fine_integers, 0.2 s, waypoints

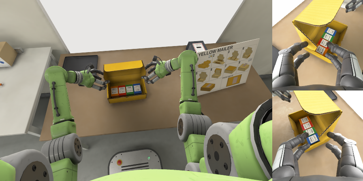R 556 -132 902, 29 65 -71, 91 -40 0, 49, tips 18 -32 147, 18 34 146, -18 32 146, -18 -31 146. L 550 119 902, 32 -63 -71, -88 -47 1, 49, tips 18 32 147, 18 -34 146, -18 -31 146, -18 32 146. Base. Camera 99 -9 1534, 49 -7 -87, -13 -99 0
55607,-13240,90218,-21548,-14039,-8914,4930,1849,-3176,14662,1842,3354,14636,-1842,3163,14615,-1842,-3147,14638,55042,11890,90237,22189,-13245,9029,4932,1848,3168,14665,1842,-3364,14613,-1842,-3139,14613,-1842,3167,14625,0,0,0

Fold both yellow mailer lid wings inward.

55412,-13186,90137,-20362,-15245,-8412,4551,1850,-2976,14662,1842,3054,14636,-1842,2963,14615,-1842,-2947,14638,54850,11860,90160,21044,-14502,8534,4474,1848,2968,14665,1842,-3039,14568,-1842,-2939,14613,-1842,2967,14625,3,1,0
